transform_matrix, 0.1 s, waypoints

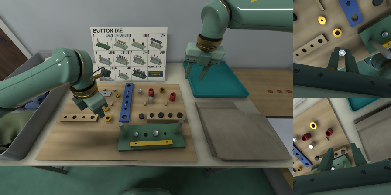R 530 -190 201, 0 0 -100, -24 -97 0, 44. L 405 176 129, 0 1 -100, -69 -72 0, 16. Base. Head 0 50. Camera 172 0 498, 64 0 -77, 0 -100 0
right matrix: 0.971 -0.240 -0.004 0.530 -0.240 -0.971 0.005 -0.190 -0.005 -0.004 -1.000 0.201; gripper: 0.044
left matrix: 0.724 -0.690 -0.001 0.405 -0.690 -0.724 0.007 0.176 -0.005 -0.005 -1.000 0.129; gripper: 0.016
base: 0.000 0.000 0.000
head: -0.002 0.874

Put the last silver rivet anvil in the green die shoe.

right matrix: 0.967 -0.256 0.000 0.541 -0.256 -0.967 -0.003 -0.200 0.001 0.003 -1.000 0.199
left matrix: 0.688 -0.726 0.003 0.375 -0.726 -0.688 -0.001 -0.001 0.003 -0.001 -1.000 0.120; gripper: 0.000
